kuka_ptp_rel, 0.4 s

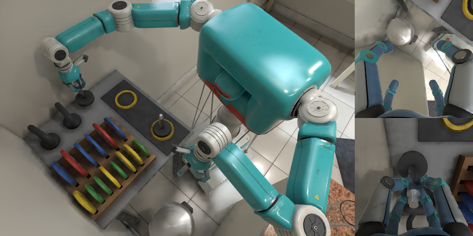R joints 75 56 -61 55 85 -92 -44, 592 -426 890, 0 0 -100, 53 85 0, 13, tips 0 -13 122, 12 0 123, 0 13 123, -15 0 122. L joints 76 52 -52 121 -95 99 -7, 410 154 953, 16 -6 -99, 0 -100 6, 94, tips 0 56 124, 52 0 123, 0 -52 123, -52 0 123. Torso joints 377. Base. Camera 579 279 1670, -29 -37 -88, -82 58 2

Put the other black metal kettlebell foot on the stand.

R: PTP_REL {A1 -2.42, A2 3.59, A3 1.33, A4 19.49, A5 1.41, A6 -1.06, A7 15.48}
R: GRIP(0.0)
L: PTP_REL {A1 -12.38, A2 11.36, A3 1.84, A4 11.03, A5 -15.88, A6 -12.61, A7 -2.22}
L: GRIP(65.6)
L: SET_thumb({thumb_x 0.0, thumb_y -10.5, thumb_z 0.1})
L: SET_index({index_x -14.0, index_y 0.0, index_z 0.0})
L: SET_middle({middle_x 0.0, middle_y 14.0, middle_z 0.0})
L: SET_ring({ring_x 14.0, ring_y 0.0, ring_z 0.0})
SET_torso({t1 2.4})
